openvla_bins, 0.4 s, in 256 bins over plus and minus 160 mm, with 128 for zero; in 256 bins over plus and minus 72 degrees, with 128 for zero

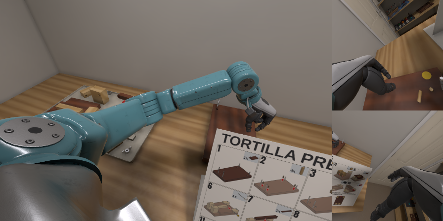R 445 134 19, 0 76 65, 76 -42 49, 96, tips 15 -12 123, 21 106 124, 4 106 125. L 304 63 544, -1 76 64, -99 7 -10, 7, tips 15 -31 124, 15 -63 125, 7 -44 74. Base. Head 50 40. Camera 497, 0 -76 -65

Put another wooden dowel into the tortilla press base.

128 128 128 128 128 128 255 128 128 128 128 128 128 128 128 128 115 132 122 124 94 94 19 128 128 128 128 128 128 128 128 128 128 128 128 128 128
